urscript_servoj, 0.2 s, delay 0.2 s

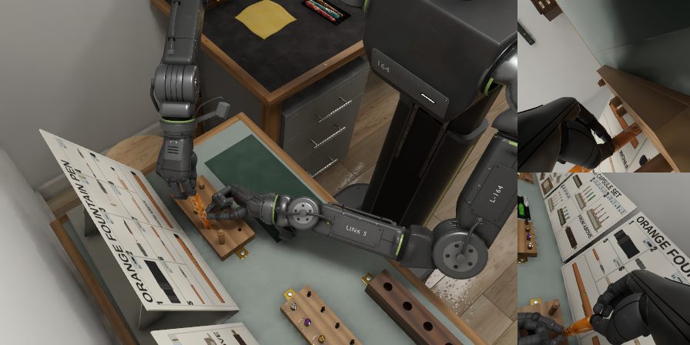R joints 104 41 -113 92 100 -41 13, 579 -118 177, -11 7 -99, 79 61 -4, 4, tips 13 34 102, 19 48 104, 5 52 104, -8 35 50, -18 34 45. L joints 36 18 -68 89 -17 -10 -27, 556 -103 69, 96 -26 -14, 26 97 0, 0, tips 13 -36 103, 14 -48 105, 5 -37 58, -8 -34 52, -18 -34 47. Torso joints 751. Base. Camera 791 344 917, -37 -45 -81, -78 63 0
servoj([1.8137, 0.7092, -1.9738, 1.6010, 1.7432, -0.7122, 0.2269]) # right
rq_move(243) # right
set_thumb([0.013, 0.034, 0.102]) # right
set_index([0.019, 0.048, 0.104]) # right
set_middle([0.005, 0.052, 0.104]) # right
set_ring([-0.008, 0.035, 0.050]) # right
set_little([-0.018, 0.034, 0.045]) # right
servoj([0.6354, 0.3166, -1.1811, 1.5501, -0.3039, -0.1734, -0.4678]) # left
rq_move(255) # left
set_thumb([0.013, -0.036, 0.103]) # left
set_index([0.014, -0.048, 0.105]) # left
set_middle([0.005, -0.037, 0.058]) # left
set_ring([-0.008, -0.034, 0.052]) # left
set_little([-0.018, -0.034, 0.047]) # left
set_torso([0.751])
set_base([0.000, 0.000, 0.0000])

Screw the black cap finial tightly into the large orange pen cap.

servoj([1.8080, 0.7070, -1.9742, 1.5958, 1.7434, -0.7098, 0.2228]) # right
rq_move(172) # right
set_thumb([0.013, 0.020, 0.104]) # right
set_index([0.020, 0.059, 0.105]) # right
set_middle([0.006, 0.058, 0.105]) # right
set_ring([-0.008, 0.035, 0.054]) # right
set_little([-0.018, 0.034, 0.048]) # right
servoj([0.6389, 0.3129, -1.1776, 1.5381, -0.3036, -0.1704, -0.4670]) # left
set_thumb([0.014, -0.039, 0.102]) # left
set_index([0.014, -0.041, 0.103]) # left
set_base([0.000, 0.000, 0.0002])
